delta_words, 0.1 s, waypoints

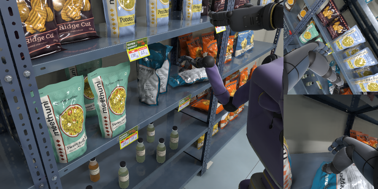R 231 497 1319, -63 72 28, -8 -43 90, 47, tips 17 9 106, 26 71 106, 7 71 106. L 259 95 703, -5 2 100, 95 -31 5, 83, tips 17 11 104, 26 -92 107, 7 -92 107. Camera 1547, 0 46 89, 100 1 0

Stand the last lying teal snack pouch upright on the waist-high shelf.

R right 10 down 19 near 11 tipaway 3 ccw 2 tipright 18 close 1t500501499i500500500m500500500 L right 0 tipaway 0
